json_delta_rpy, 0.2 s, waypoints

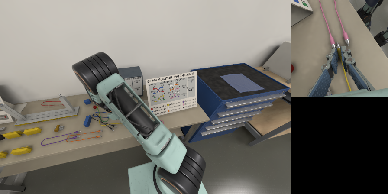R 420 129 24, -14 -50 -85, -96 27 0, 11. Base. Head -14 46. Camera -2 115 707, 68 -17 -72, -25 -97 0

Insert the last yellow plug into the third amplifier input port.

{"arm": {"position": {"x": 0.0, "y": 0.0, "z": 12.5}, "rotation": {"roll": 0.0, "pitch": 0.0, "yaw": 0.3}, "grip": 0.00}, "base": {"forward": 0.2, "left": 0.0, "turn_left": 0.0}, "head": {"pan": 0.0, "tilt": -0.1}}
